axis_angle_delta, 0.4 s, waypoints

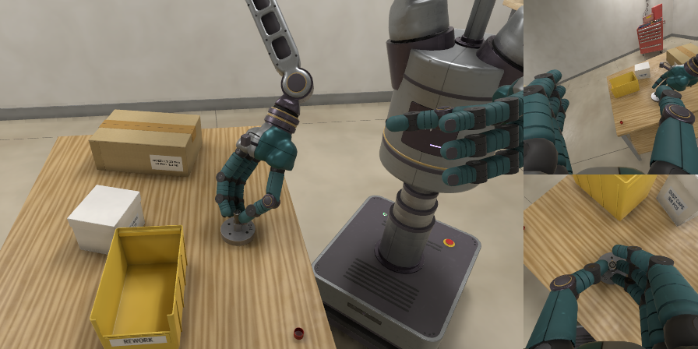R 693 -285 75, 62 -3 -78, -5 -100 0, 14, tips 0 -19 231, 37 15 233, 0 24 236, -37 15 233. L 674 90 439, 65 -74 -18, -74 -56 -36, 202, tips 0 120 232, 37 -117 234, 0 -117 234, -37 -117 234. Camera 1273 207 767, -64 -47 -60, -60 80 2

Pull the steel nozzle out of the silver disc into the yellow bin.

right position: -0.1 0.0 2.6; gripper: 0.0; thumb: 0.0 0.2 0.0; index: 0.0 0.1 0.0; middle: 0.0 -0.8 -0.3; ring: 0.0 0.2 0.1
left position: 0.0 0.0 0.0; rotation: -0.37 -0.92 0.08 0.1
